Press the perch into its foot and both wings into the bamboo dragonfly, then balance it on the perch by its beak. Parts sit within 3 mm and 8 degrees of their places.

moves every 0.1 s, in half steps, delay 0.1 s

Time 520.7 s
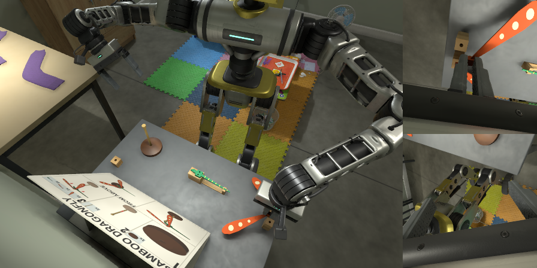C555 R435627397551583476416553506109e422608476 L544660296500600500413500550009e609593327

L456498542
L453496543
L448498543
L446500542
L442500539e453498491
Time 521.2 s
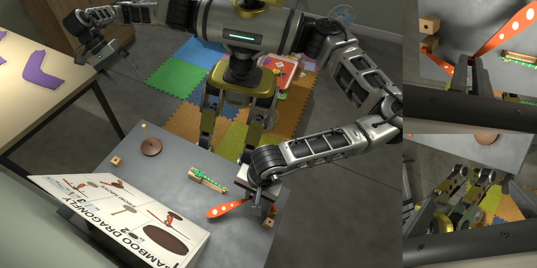C555 R435627397551583476416553506109e422608476 L533659307500600500413500550009e602593325

L439500536
L439502536
L441502535
L445504533
L446506533
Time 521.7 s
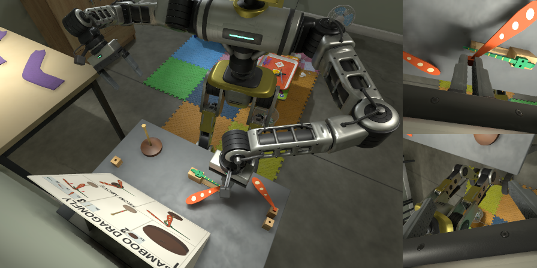C555 R435627397551583476416553506109e422608476 L516660317500600500413500550009e588594324

L447502530e451498503
L451498529
L455500527
L457504526
L462506522
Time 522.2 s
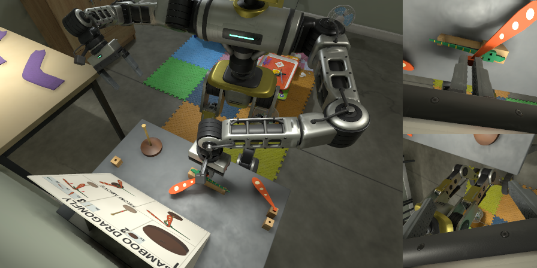C555 R435627397551583476416553506109e422608476 L502660326500600500413500550009e574595325

L469508519
L479514511
L489518505
L496516502
L498512501
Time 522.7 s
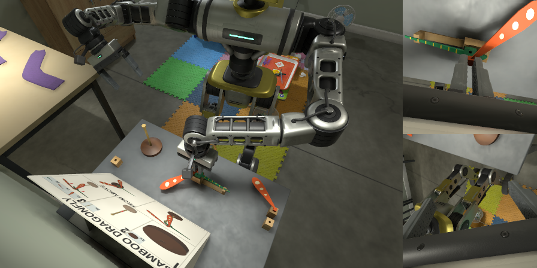C555 R435627397551583476416553506109e422608476 L495664330500600500413500550009e566598326

hold
hold
hold
L502502499
L502506499
L502508499
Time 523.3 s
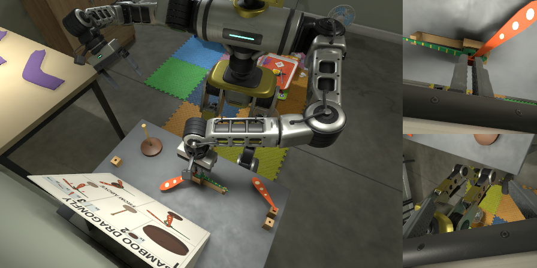C555 R435627397551583476416553506109e422608476 L495665330500600500413500550009e566598327

L499506498
L499506498
L500506500
L500506500
L500506500
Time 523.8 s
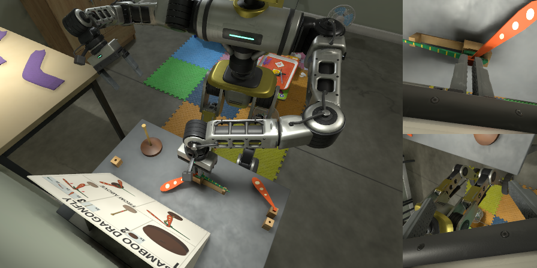C555 R435627397551583476416553506109e422608476 L495667330500600500413500550009e566599327

L500506500
L500504500
hold
hold
hold
L498502501
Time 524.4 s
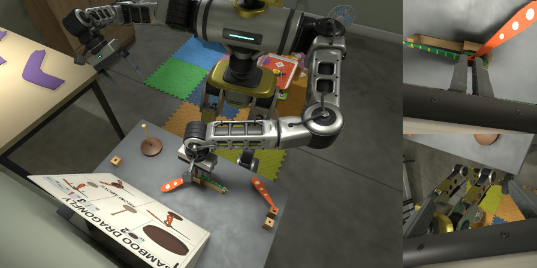C555 R435627397551583476416553506109e422608476 L495668330500600500413500550009e566600327

L498504501
L500504500
L500504500
L500504500
L500504500
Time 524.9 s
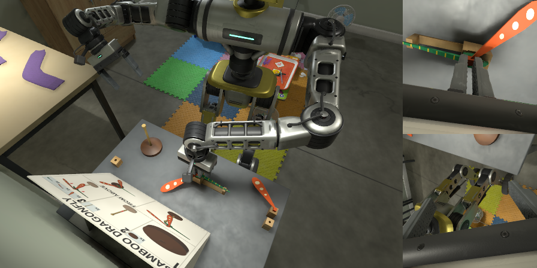C555 R435627397551583476416553506109e422608476 L495669330500600500413500550009e566600327

L500506500
hold
L500508500
hold
L500510500
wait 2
L500506500
L500504500
L500500500
L500498500
L500496500
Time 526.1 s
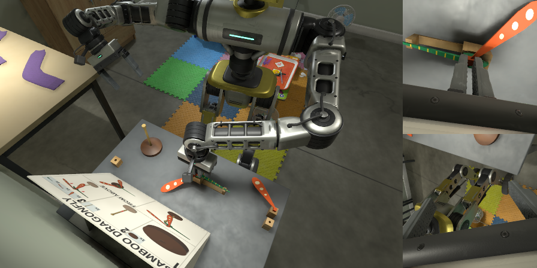C555 R435627397551583476416553506109e422608476 L495669330500600500413500550009e566601327

L500494500e499490498
hold
hold
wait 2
L502502499
hold
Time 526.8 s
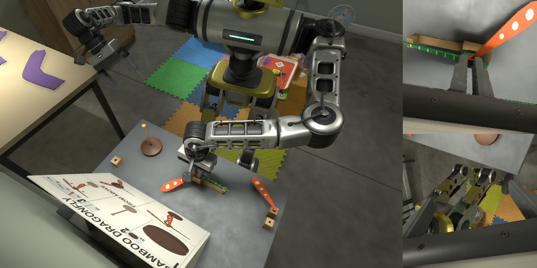C555 R435627397551583476416553506109e421608476 L495668330500600500413500550009e566599327

L503504501
L501504502500500500514
L501502502500500500509
hold
hold
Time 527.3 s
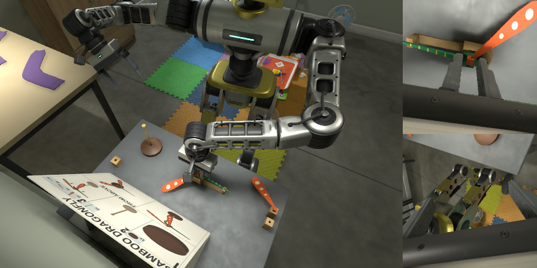C555 R435627397551583476416553506109e421608476 L495669330500600500413500550018e566600327

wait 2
L499496498
L499488498500500500504
L500478500
L502472499
L513468495
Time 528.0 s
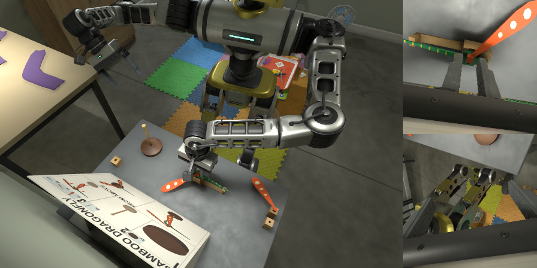C555 R435627397551583476416553506109e421608476 L495667330500600500413500550022e566599326

L528470489
R500500500 L542482481
L550492475
L558496472502500499503e555490493
L563498470
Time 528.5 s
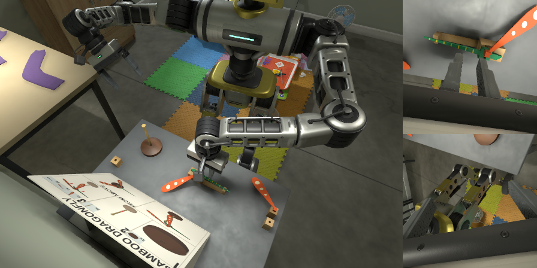C555 R435627397551583476416553506109e421608476 L504660326499600500413500550022e576595324

L569500468500500500495
L570502465
L572500464
L574500465
L575500467e565490510
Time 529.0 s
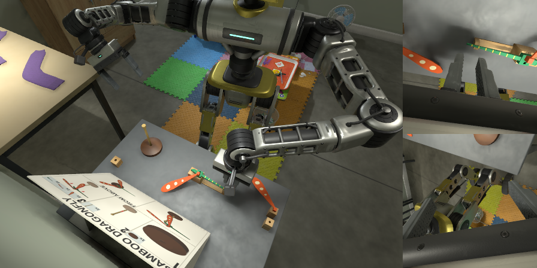C555 R435627397551583476416553506109e422608477 L525660316499600500413499550020e598594325

L573498466
L569496468
L567498468
L563500470
L558500472
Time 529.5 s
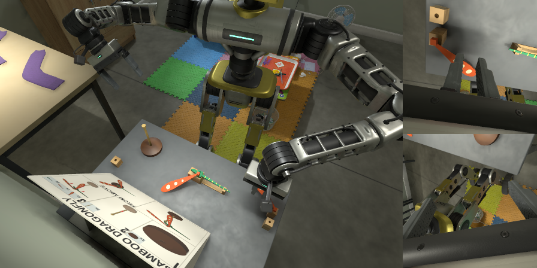C555 R435627397551583476416553506109e422608476 L543660307499600500413499550020e611593328

L548508476
L539516480499500498503
L523524488
L509530496500500500495
L500524500e497502499
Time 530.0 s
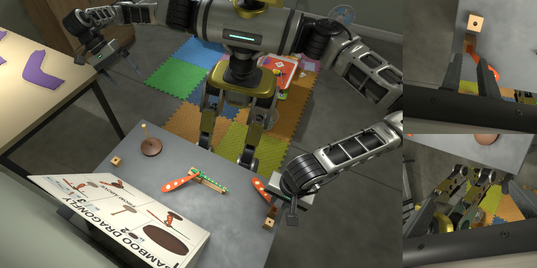C555 R435627397551583476416553506109e422608476 L554663301500600500413500550023e619594331

L499514498
L499506498
hold
hold
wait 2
L500504500
